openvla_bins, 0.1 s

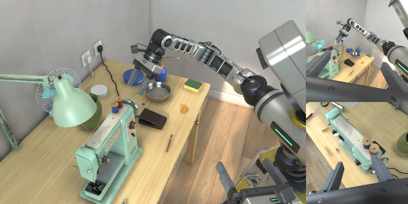R -68 -56 1076, -49 84 25, -60 -53 60, 60. L 211 148 641, -21 -58 79, 97 -3 24, 110. Camera 1050, 0 -76 -65

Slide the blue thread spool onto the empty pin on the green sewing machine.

130 128 128 128 128 128 139 128 128 128 128 128 128 255
